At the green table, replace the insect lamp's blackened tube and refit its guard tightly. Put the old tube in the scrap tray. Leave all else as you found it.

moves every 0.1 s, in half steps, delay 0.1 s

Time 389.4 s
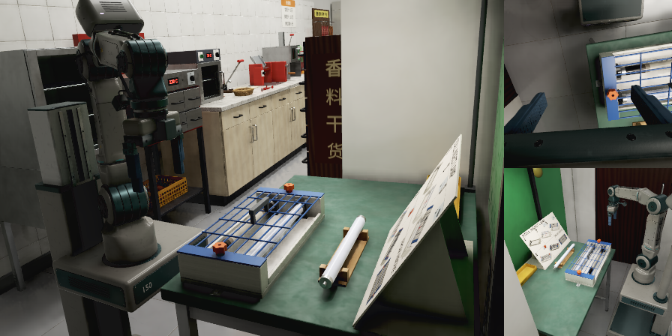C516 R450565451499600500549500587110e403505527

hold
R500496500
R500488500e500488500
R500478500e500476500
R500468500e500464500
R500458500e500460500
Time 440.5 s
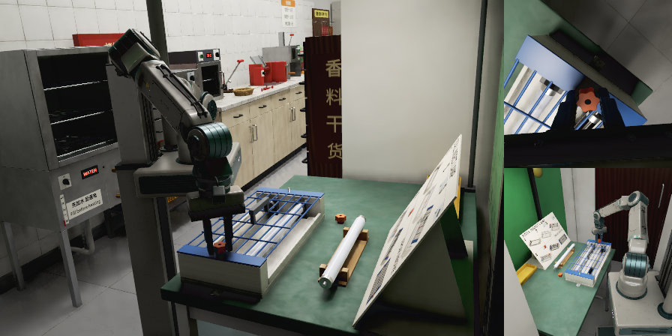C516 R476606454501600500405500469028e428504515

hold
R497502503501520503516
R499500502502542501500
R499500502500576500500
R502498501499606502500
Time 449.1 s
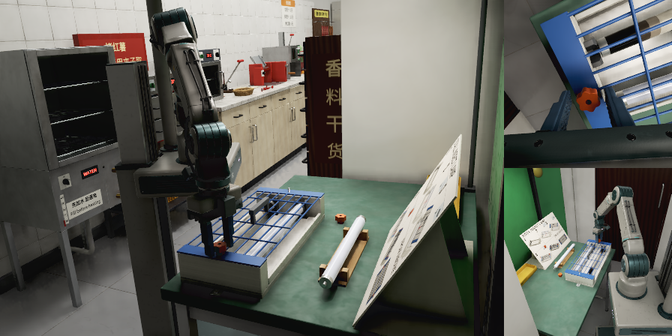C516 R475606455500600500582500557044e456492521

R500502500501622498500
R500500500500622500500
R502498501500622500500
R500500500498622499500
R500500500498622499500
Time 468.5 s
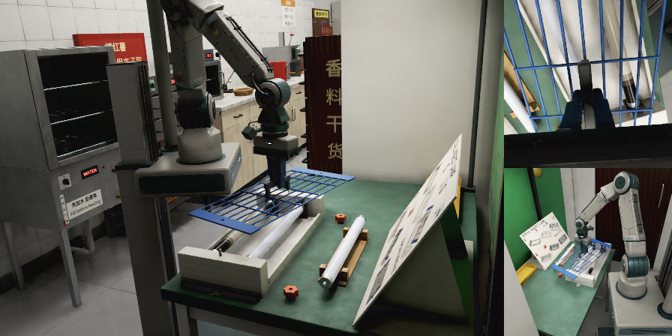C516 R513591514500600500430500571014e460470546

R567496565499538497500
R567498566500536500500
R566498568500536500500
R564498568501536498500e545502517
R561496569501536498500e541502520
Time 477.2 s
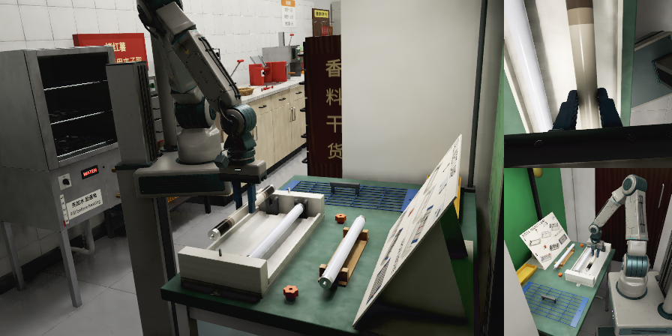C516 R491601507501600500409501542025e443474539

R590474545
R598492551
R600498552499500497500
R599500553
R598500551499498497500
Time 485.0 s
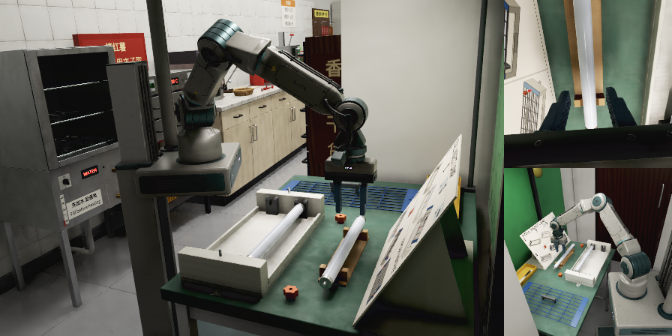C516 R549606483500600500409500542046e480505518

R482560463
R491558484
R498546495
R501530498498500499488e501520492
R500518500
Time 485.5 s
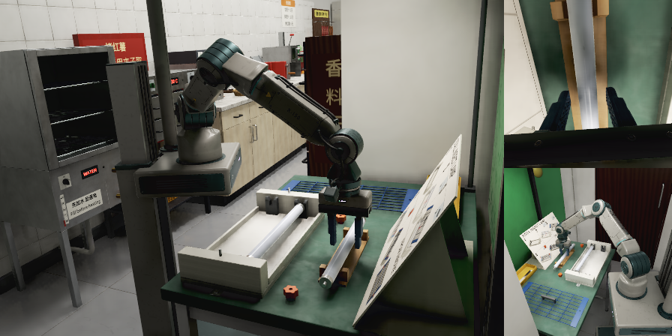C516 R545620476501600501409500542046e480513514

hold
hold
R501500503500500500487
hold
R500500500
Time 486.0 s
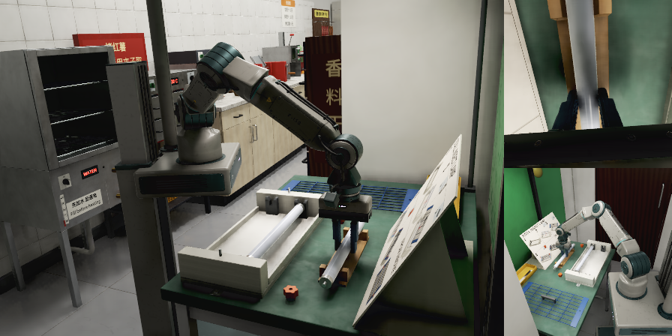C516 R545622477501600500409501542025e480515513

hold
R500500500500500500494
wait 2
R500476500
R499448502
R492420503
R481414510
R455428521
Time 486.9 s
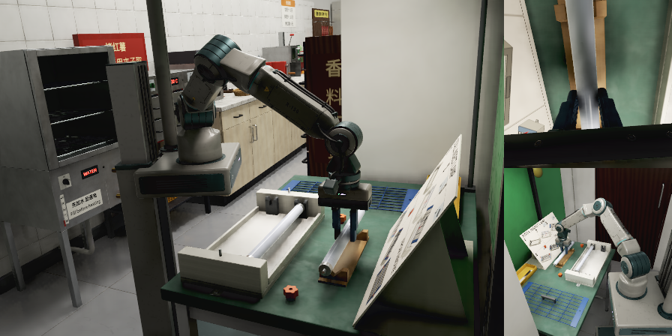C516 R544610477501600500409501542025e477506516

R429452535
R413476542e429440522
R408492544
R406500543
R406500543
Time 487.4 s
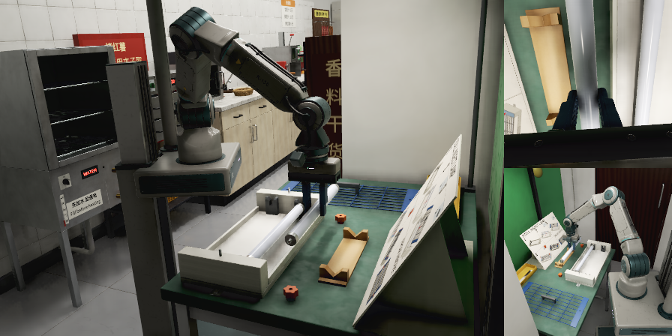C516 R527601485501600499409501542025e463492522

R408500544
R408500544
R408500544
R408502544
R411516543e455478528
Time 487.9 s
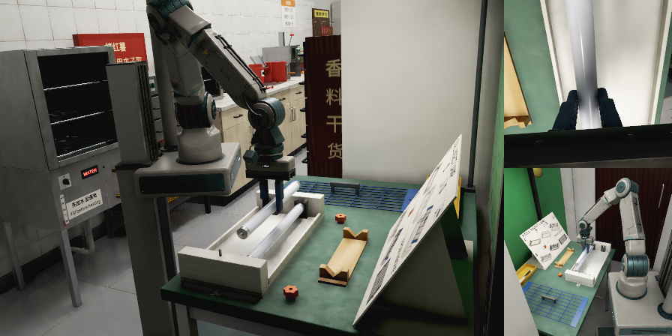C516 R503601497501600500409501542025e449480531

R421528538
R450530524
R479522509
R497514501
hold
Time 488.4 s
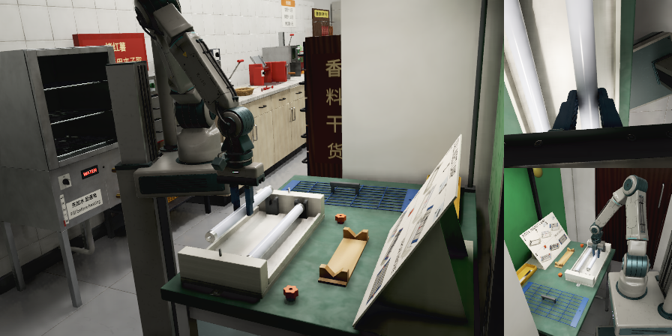C516 R487607505501600500409501542025e442478535

hold
hold
R500520500
R500540500
R500540500
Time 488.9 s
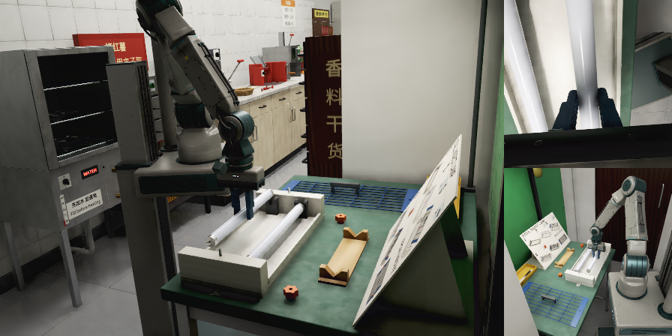C516 R487612505501600500409501542025e444480532

R500526500
R500518500
R500516500
R498510499
R500504500
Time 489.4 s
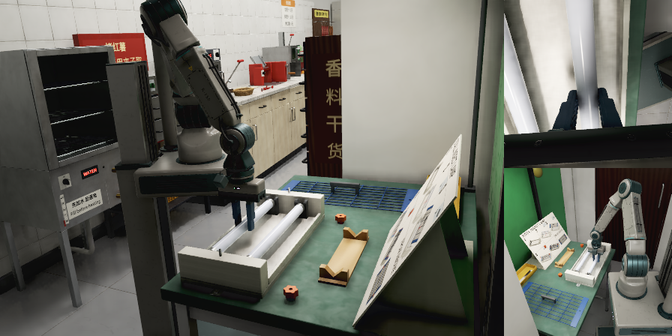C516 R487617504501600500409501542025e446483529

hold
hold
R500500500500500500514
R500498500500500500511
hold
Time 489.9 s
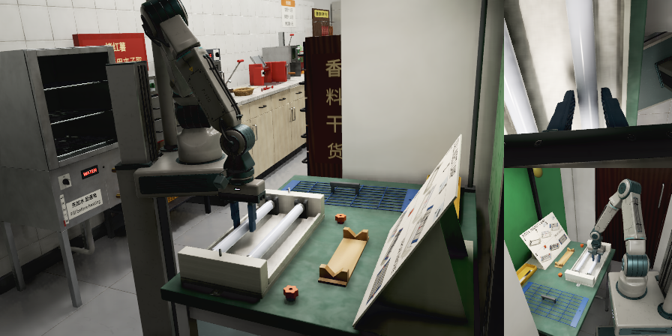C516 R487617505501600500409501542036e446483529

R500500500
R500496500
R499476502
R499456502
R499458502
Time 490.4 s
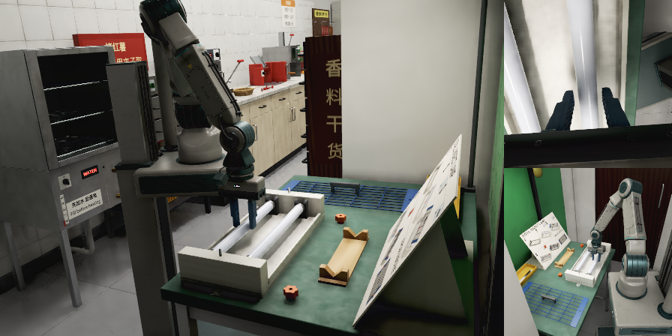C516 R487612505501600500409501542036e444480532

R500476500500500500464
R500492500
R500500500
R500506500
R500514500
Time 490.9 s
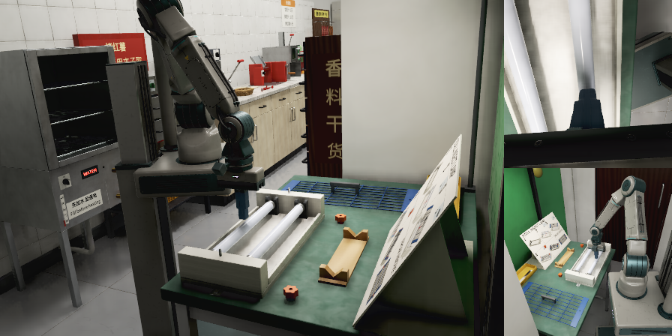C516 R487610505501600500409501542000e444479533

R500518500
R500516500
R500508500
hold
hold
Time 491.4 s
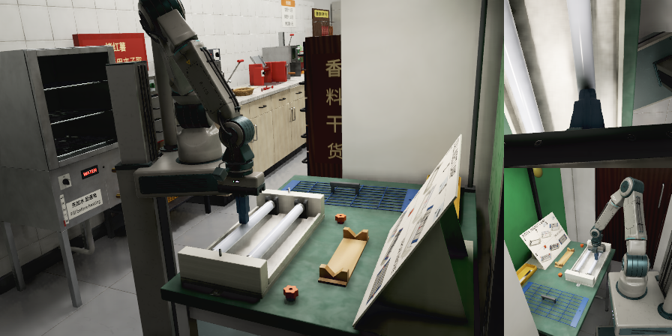C516 R487612505501600500409501542000e445480532

R501504498
R502498501500502500500
R509462505500512500500
R518426515500524500540
R536422540498532499540e510450564
R557444558500536500534
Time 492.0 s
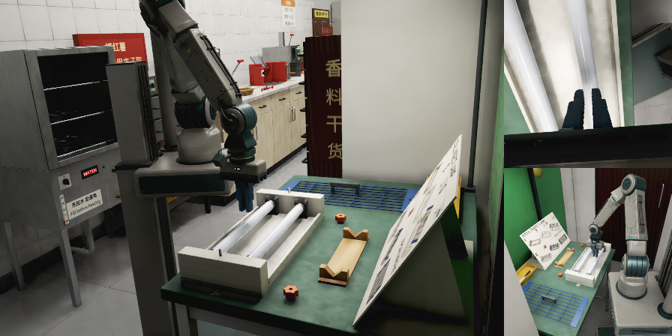C516 R491601509501600499417501555039e445473541

R572468569500538500500
R577484573500540500500
R576494576500540500500
R576498574501538498500
R576500574501538498500
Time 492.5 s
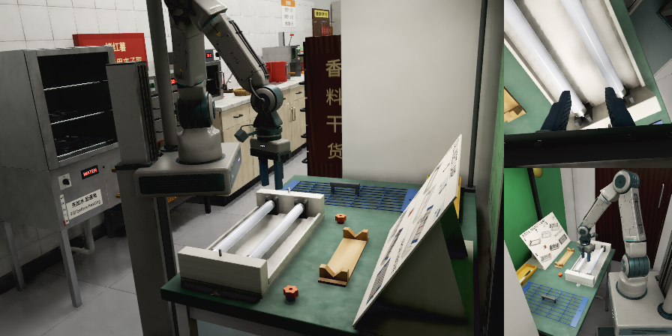C516 R510596527501600499441501581044e460467551

R576500574500540500500
R578500575502540501500
R578500575503538499500
R576500574501538498500
R576498574501540498500
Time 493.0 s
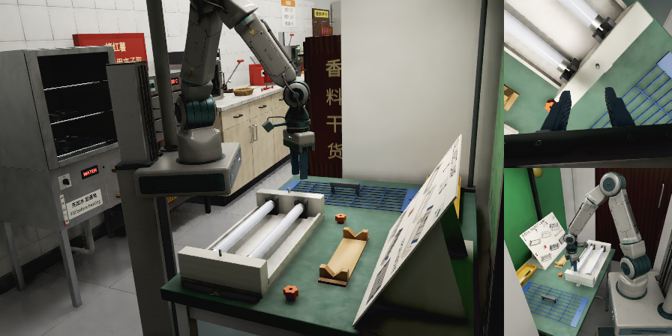C516 R530596547500600500473500596044e477468557

R576500574501540498500
R576500574501538498500
R576500574500538500500
R576500576500540500500e556518526
R577504577501540498500e558522527
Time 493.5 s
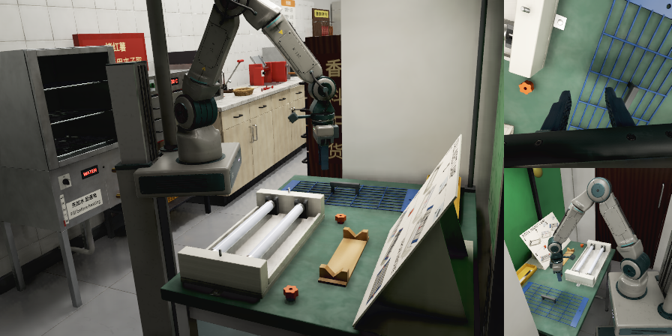C516 R551596567499600499509501600044e492471565

R575514572501538498500
R564538561501538498500
R550560549501536498500
R527554525501526498500
R510532508501514498500
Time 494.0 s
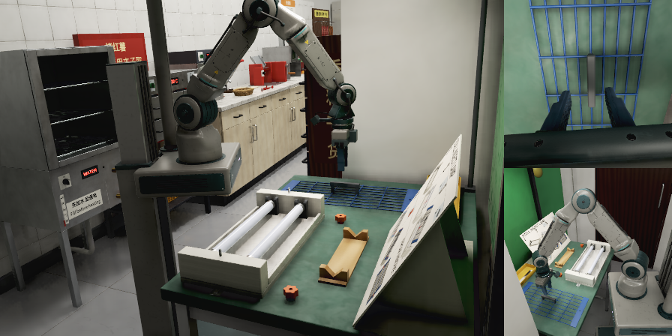C516 R565607581500600500539500592044e509480572

R500512500501506498500
R498504499500502500500
hold
hold
R503534499500498500488
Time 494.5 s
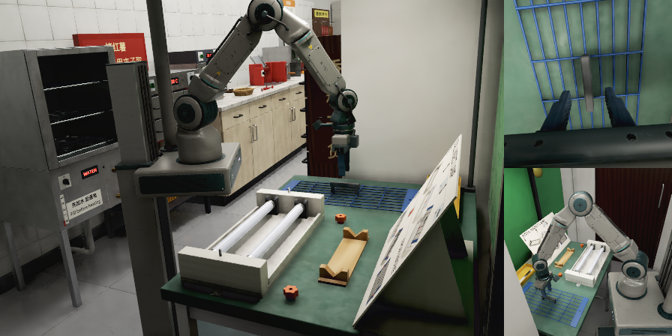C516 R565608581500600500542500591044e510481572

R503566499
R504566500502498501500
R503542499501498498491
R498520499
R499508502500500500500
